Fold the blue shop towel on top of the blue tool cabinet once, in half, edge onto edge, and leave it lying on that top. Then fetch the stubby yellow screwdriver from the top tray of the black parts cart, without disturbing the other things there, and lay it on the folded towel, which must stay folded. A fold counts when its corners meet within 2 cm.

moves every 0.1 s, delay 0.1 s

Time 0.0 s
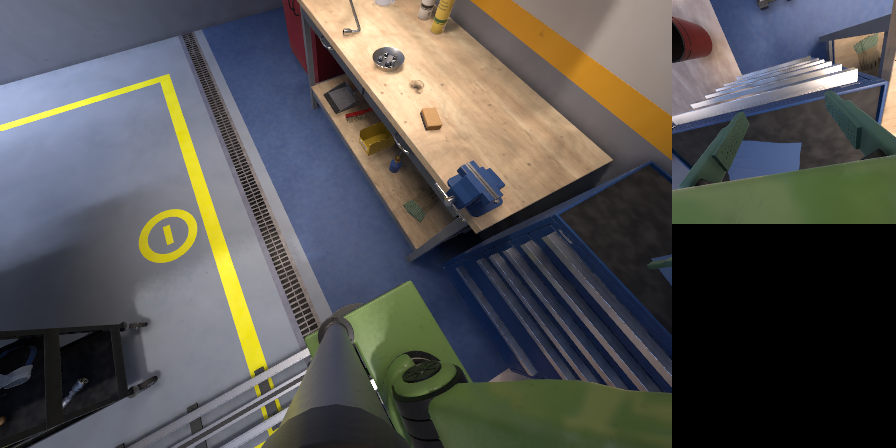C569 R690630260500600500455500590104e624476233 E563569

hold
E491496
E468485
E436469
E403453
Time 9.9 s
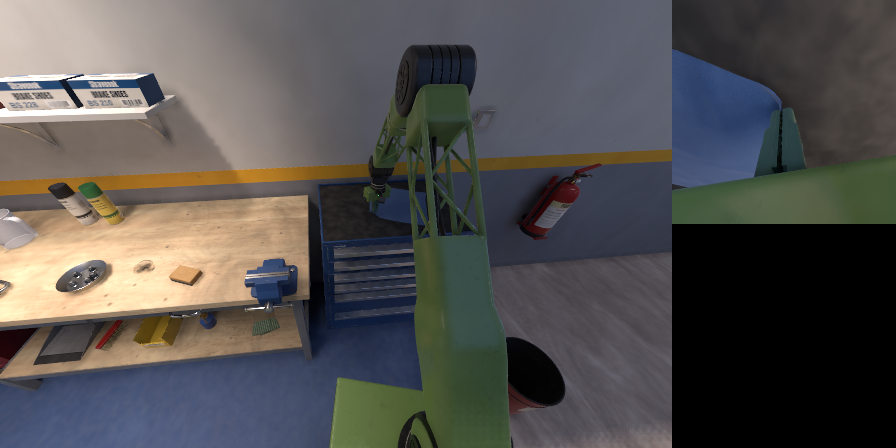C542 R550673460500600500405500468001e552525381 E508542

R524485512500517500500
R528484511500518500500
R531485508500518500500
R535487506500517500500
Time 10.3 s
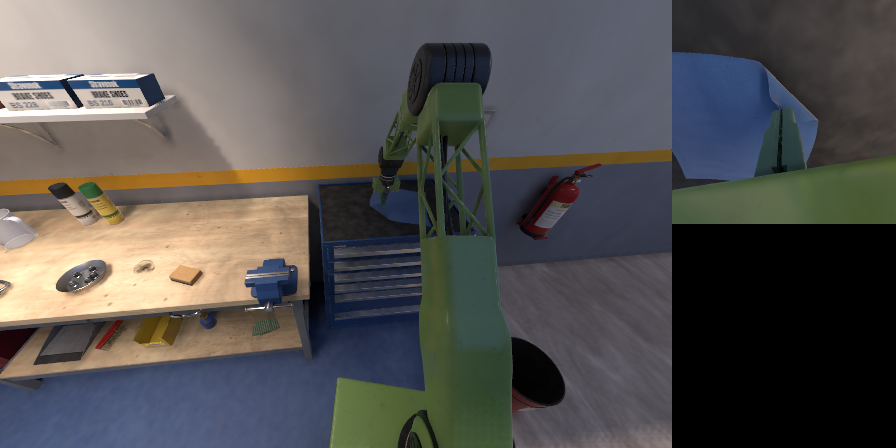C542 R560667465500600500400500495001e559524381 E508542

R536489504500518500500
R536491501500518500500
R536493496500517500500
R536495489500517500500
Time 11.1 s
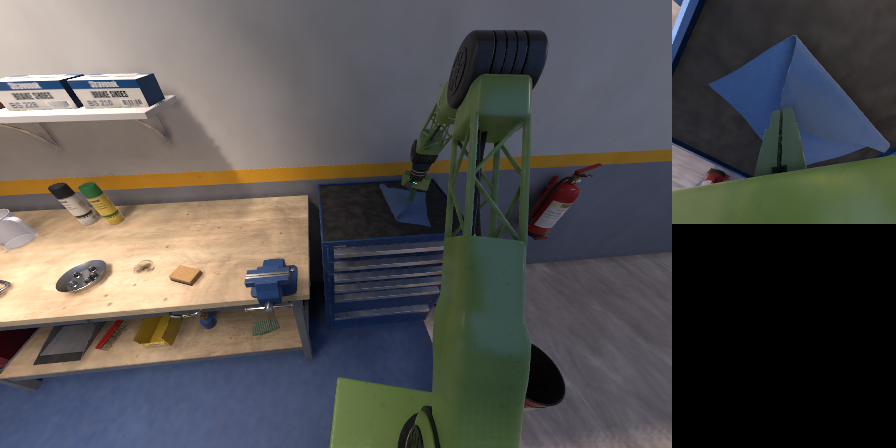C542 R591659459500600500412500547001e577519374 E508542

R519503464500516500500
R515505466500516500500
R513508470499516500500
R511511478499516500500
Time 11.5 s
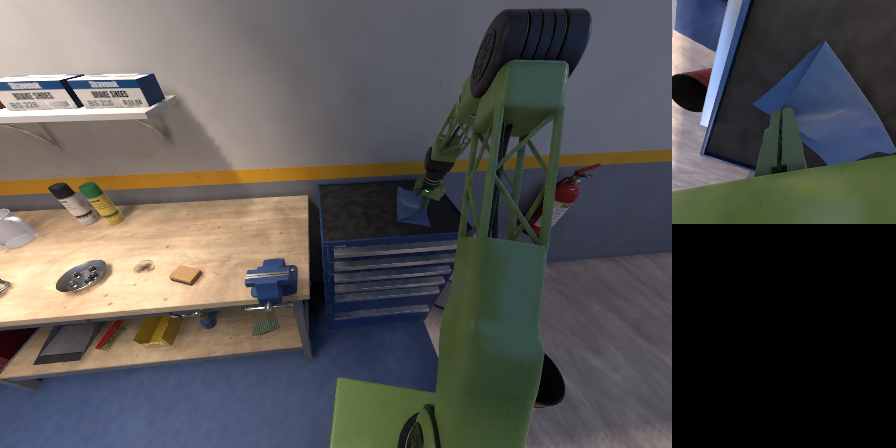C542 R600661444499600501426499567001e582513367 E508542

R510513485500515500500
R512517492500512500500
R513519497499509500500
R511516501
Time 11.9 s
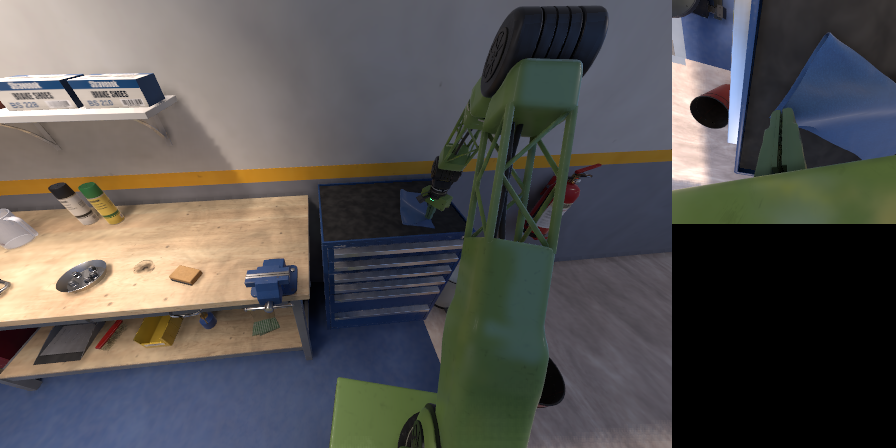C542 R605667437499600501443499582001e587514366 E508542

R507512502500502500500
R504506501
hold
hold
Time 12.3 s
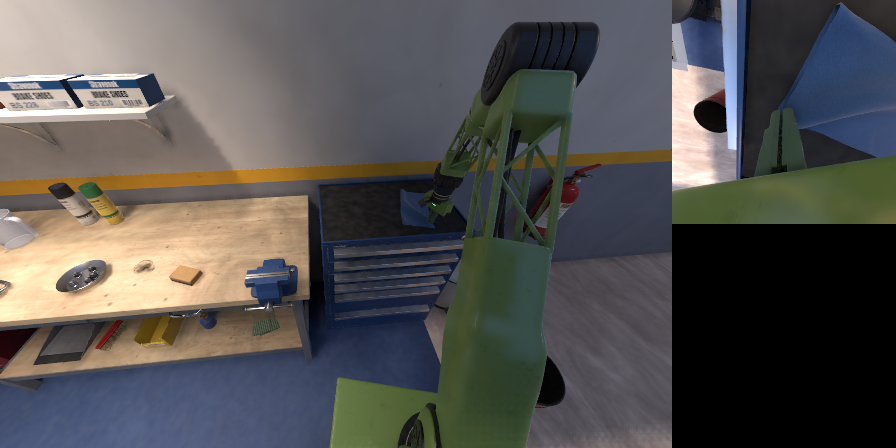C542 R609672437499600500447500585001e589517369 E508542

R500500500
R500500500
R500496499
R500490497
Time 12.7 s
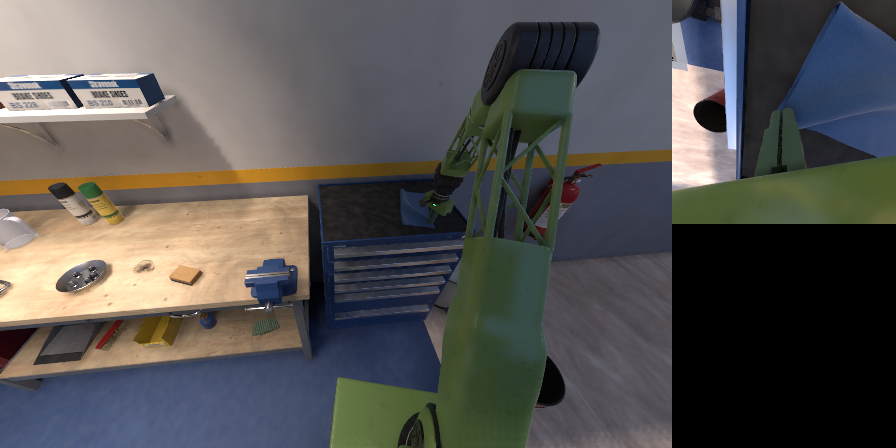C542 R609672437499600500447500585001e589517369 E508542

R502485494
R504483492
R507491493
R509502495
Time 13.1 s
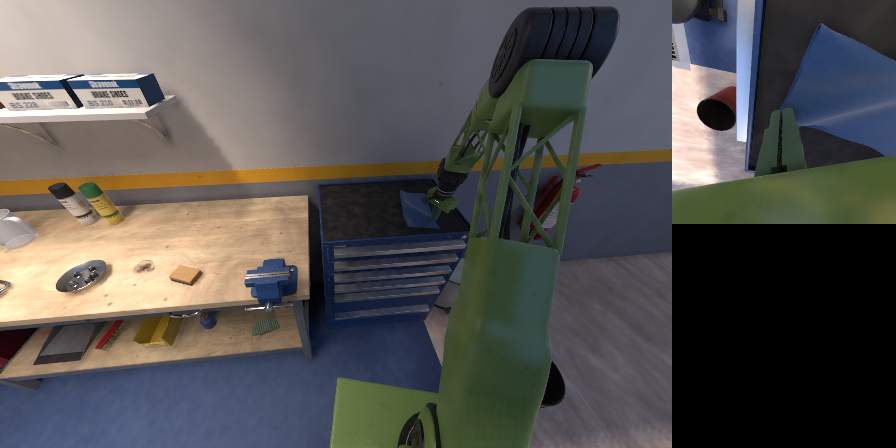C542 R610666434499600500447499585001e589513365 E508542

R509514498
R506520501
R504518501
R502513500
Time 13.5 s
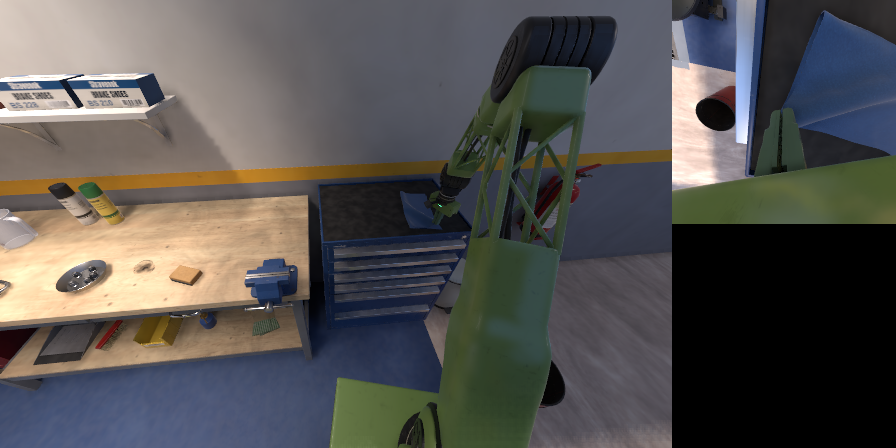C542 R613672434499600500447500585001e592516367 E508542

R501506500
hold
hold
R500494500500498499500
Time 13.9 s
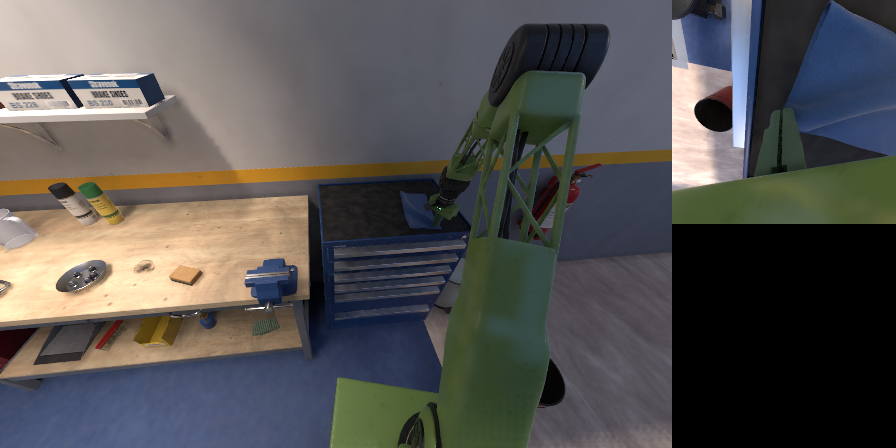C542 R614674434499600500447500585001e593518369 E508542

R499488500500495499500
R496480500500491500500
R493475501500488500500
R488474501500485500500
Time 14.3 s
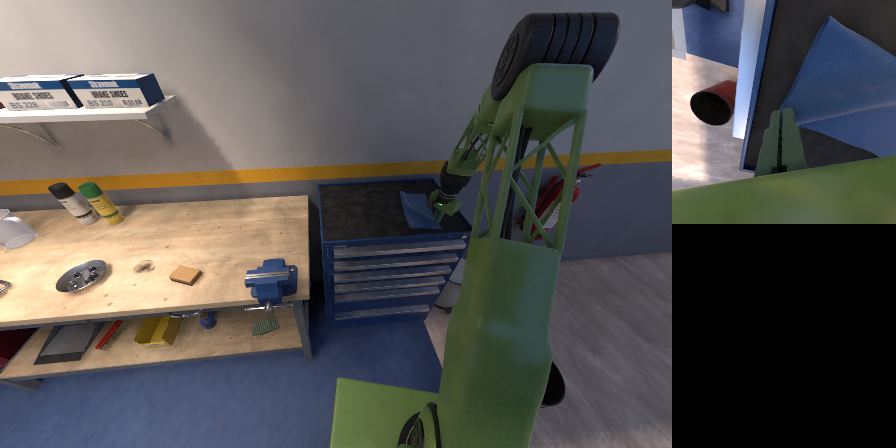C542 R613668434500600500438500579001e591515366 E508542

R484474502500483500500
R481478501500483500500
R479481501500483500500
R477484501500482500500
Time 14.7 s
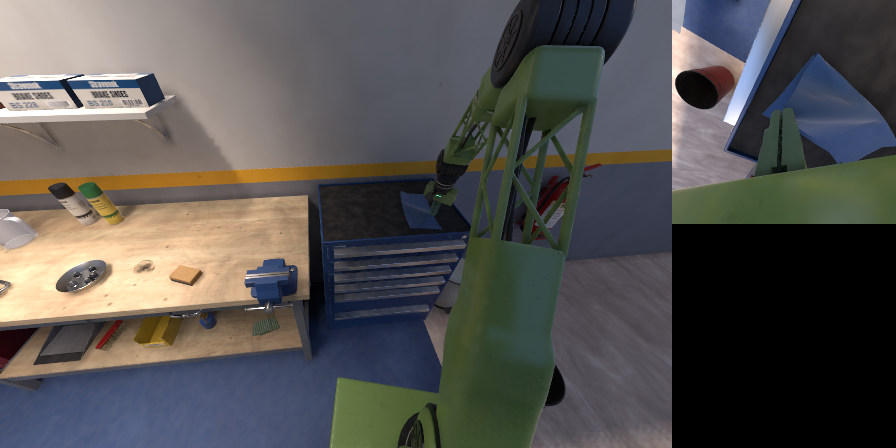C542 R605657434500600501420500560001e586508360 E508542

R477487502500482500500
R477489502500482500500
R476491502500482500500
R476494501499482500500
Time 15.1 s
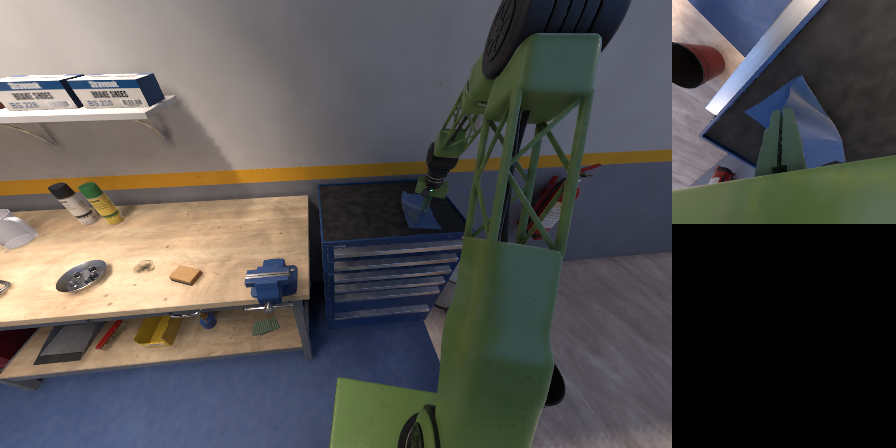C542 R595651435500600501407500536001e579504357 E508542

R475496501499482500500
R475498502500483501500
R475500501500483501500
R477503501500483500500
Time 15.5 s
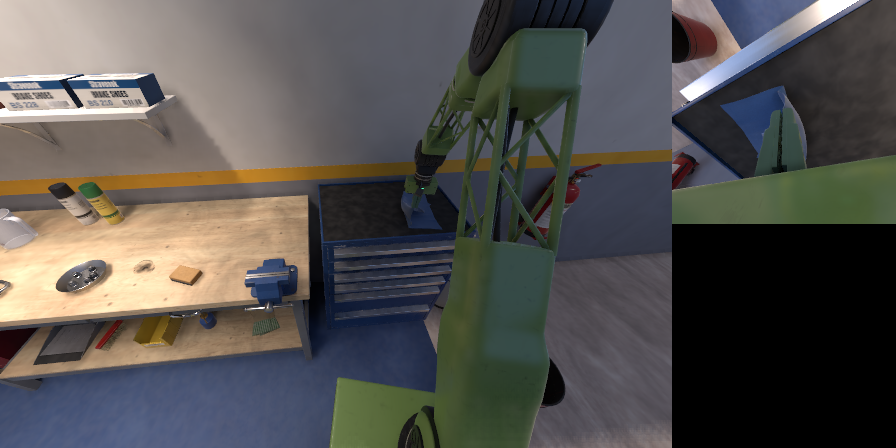C542 R584650436500600500400500509001e572503357 E508542

R478504501500484500500
R483504501500489500500
R490503501500493500500
R495502501
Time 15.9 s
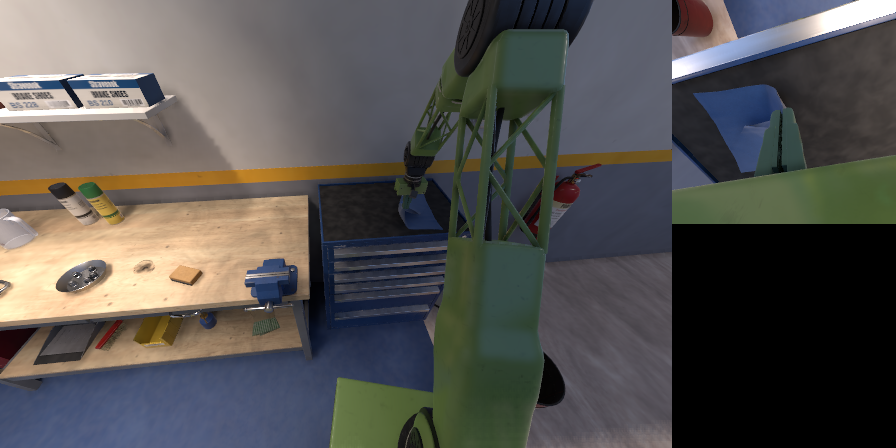C542 R575651436500600500401500489001e567503358 E508542

hold
hold
hold
R505497498500501500500
R511495497500503500500
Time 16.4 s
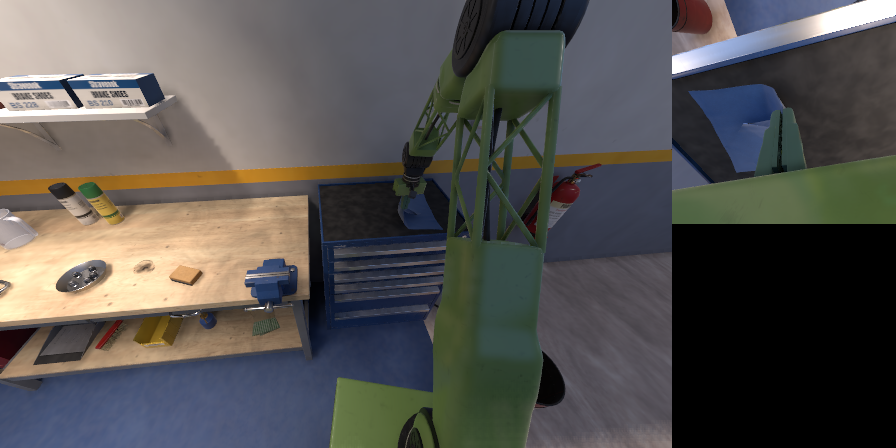C542 R575652436500600500401500487001e566503358 E508542

R519491495500506500500
R526489494500508500500
R531489494500510500500
R531492496500512500500
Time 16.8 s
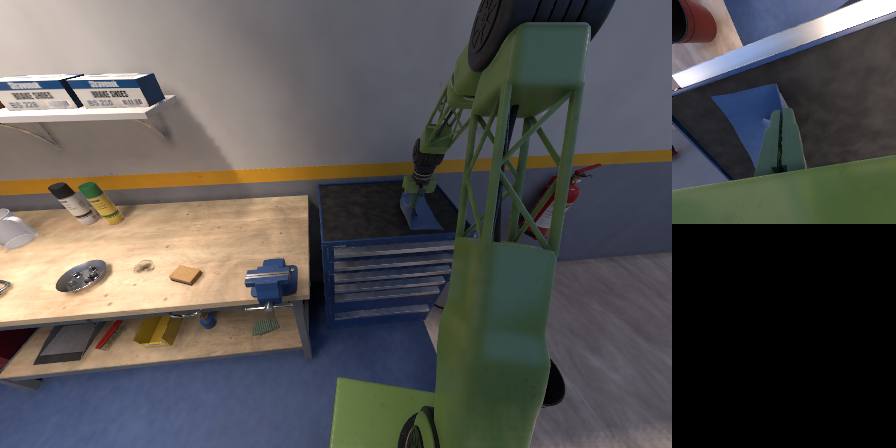C542 R584647434500600500400500498001e571501355 E508542

R532495499500515500500
R533498500500516500500
R532504500500517500500
R530510500500517500500
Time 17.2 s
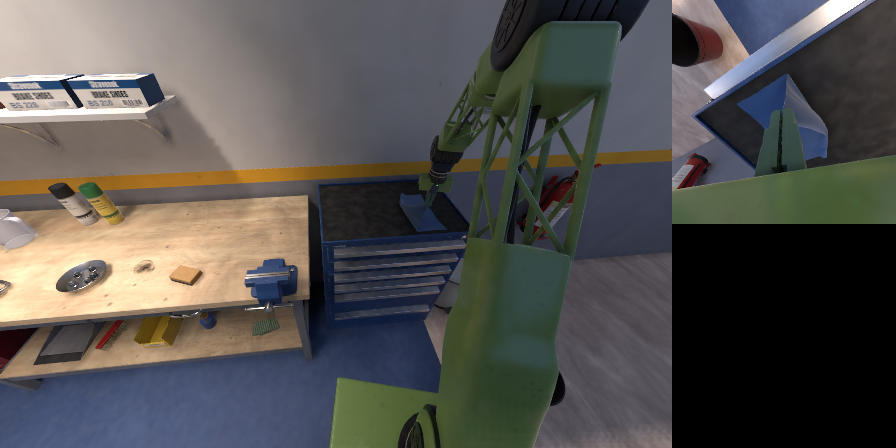C542 R599646433500600500402500521001e579501353 E508542

R529515500500517500500
R528518499500516500500
R524521499500515500500
R521525498500515499500
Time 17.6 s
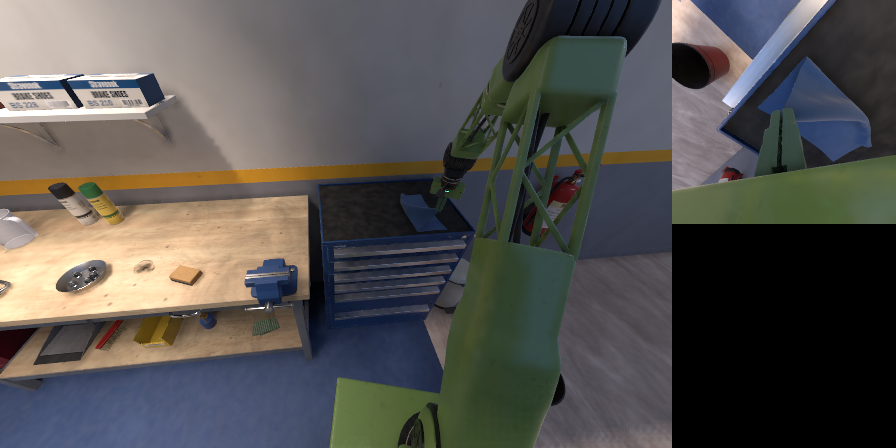C542 R611653433499600500411499545001e587505356 E508542

R519528498500515499500
R516529498500514500500
R513529499500512500500
R510528499500509500500
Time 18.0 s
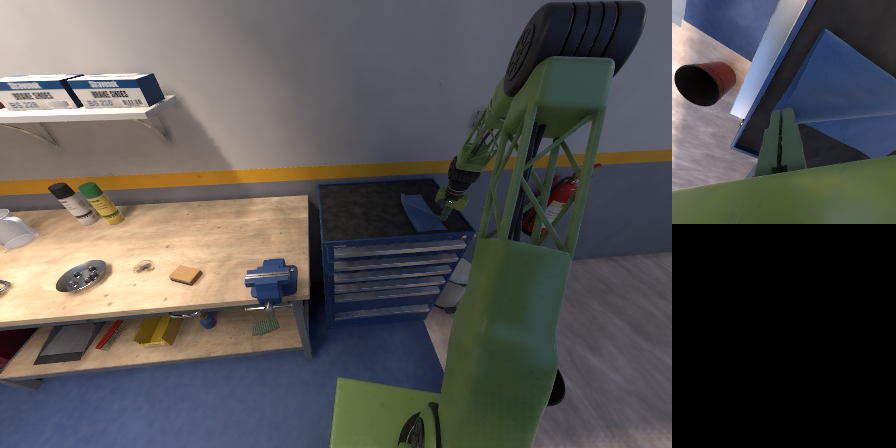C542 R619665432500600500423500563001e594512362 E508542

R507522499500506500500
R504515499500504500500
R501507500
hold
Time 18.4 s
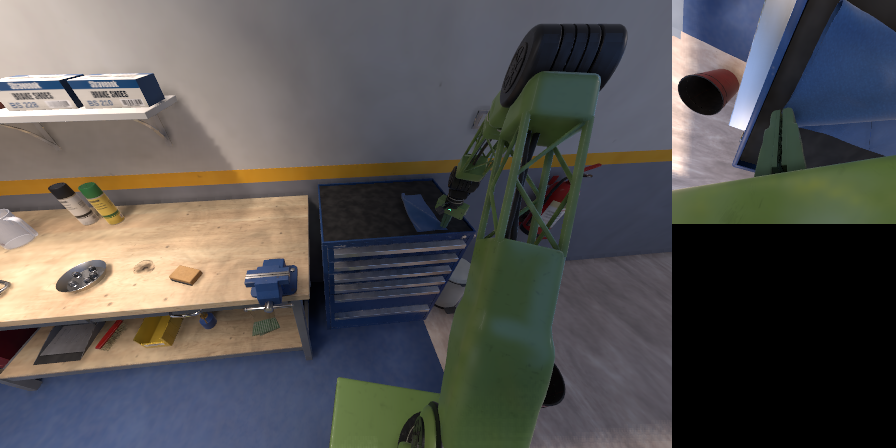C542 R622674432500600500428500570001e598518367 E508542

hold
hold
R496493500501499499500
R492484500501498499500
R486475500500497500500
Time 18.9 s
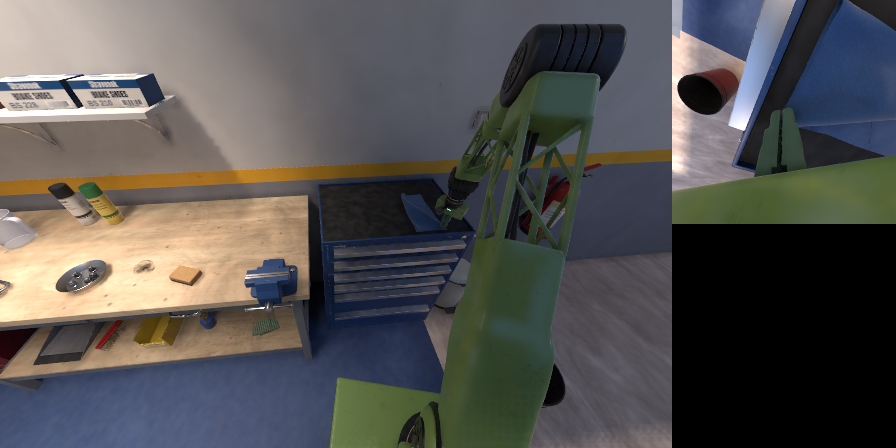C542 R621673432500600500428500569001e597517366 E508542

R482471500499496500500
R479468500500495500500
R478468499500494500500
R479471499500494500500
